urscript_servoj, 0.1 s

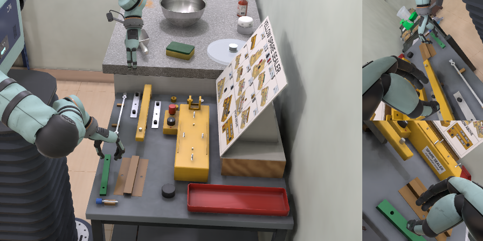R joints 65 40 -102 122 41 -92 137, 349 -80 848, 0 1 -100, 99 13 1, 27, tips 12 19 104, 18 59 106, 3 59 105. L joints 71 84 -87 118 128 -43 -40, 381 228 986, 0 0 -100, -17 98 0, 33, tips 13 -16 104, 18 -62 105, 3 -62 105. Torso joints 322. Base. Camera 567 -1117 1769, -1 80 -60, 100 4 4
servoj([1.1404, 0.7067, -1.7854, 2.1350, 0.7180, -1.6129, 2.3909]) # right
rq_move(170) # right
set_thumb([0.012, 0.019, 0.104]) # right
set_index([0.018, 0.059, 0.106]) # right
set_middle([0.003, 0.059, 0.105]) # right
servoj([1.2473, 1.4720, -1.5169, 2.0553, 2.2390, -0.7511, -0.6956]) # left
rq_move(152) # left
set_thumb([0.013, -0.016, 0.104]) # left
set_index([0.018, -0.062, 0.105]) # left
set_middle([0.003, -0.062, 0.105]) # left
set_torso([0.322])
set_base([0.000, 0.000, 0.0000])

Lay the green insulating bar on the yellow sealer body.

servoj([1.0933, 0.7192, -1.7900, 2.1339, 0.7034, -1.6471, 2.4354]) # right
set_thumb([0.012, 0.020, 0.104]) # right
servoj([1.2471, 1.4713, -1.5171, 2.0540, 2.2395, -0.7516, -0.6959]) # left
set_middle([0.003, -0.061, 0.105]) # left
set_base([0.000, 0.000, -0.0001])
